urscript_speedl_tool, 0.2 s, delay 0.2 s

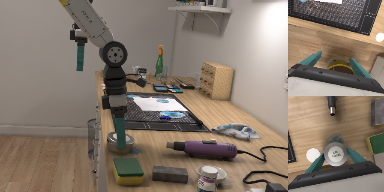R -38 371 978, 16 99 2, 16 -1 -99, 88. L -236 217 1338, 0 100 0, 16 0 -99, 110. Camera 1158, 2 23 97, 100 -9 0

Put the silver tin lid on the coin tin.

speedl(in_tool([-0.004, -0.003, 0.002, -0.02, 0.07, 0.00]), a=5) # right
rq_move(102) # right
speedl(in_tool([0.000, 0.000, 0.000, 0.00, 0.00, 0.00]), a=5) # left
rq_move(0) # left
